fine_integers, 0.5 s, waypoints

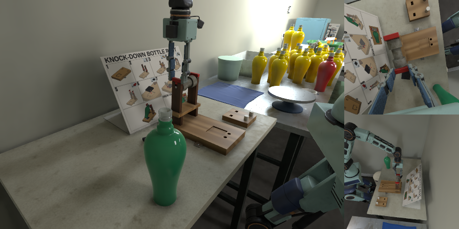R 505 -190 216, 0 0 -100, -91 42 0, 43. Base. Camera 346 504 420, 22 -87 -45, -97 -26 2
50475,-18969,21646,-16929,26403,-2,4261,0,0,0

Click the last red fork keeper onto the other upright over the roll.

50558,-18939,21362,-16940,26423,13,3281,-8,-1,0
